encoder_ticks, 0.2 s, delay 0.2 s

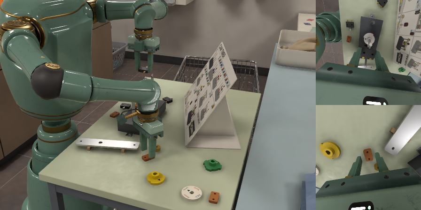R joints 90 45 -101 92 -122 87 -27, 516 -255 31, 0 0 -100, -77 64 0, 40. L joints 101 16 -82 105 136 -122 33, 411 19 214, 0 1 -100, 99 -14 0, 40. Torso joints 307. Base. Camera 814 -1149 662, -26 86 -44, 96 29 0
3072,2558,900,3091,657,3043,1736,40,3193,2234,1114,3247,3599,664,2424,40,307,0,0,2048

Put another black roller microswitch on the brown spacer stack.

3072,2558,900,3091,657,3043,1737,40,3153,2132,1094,3166,3521,705,2464,28,307,0,0,2048
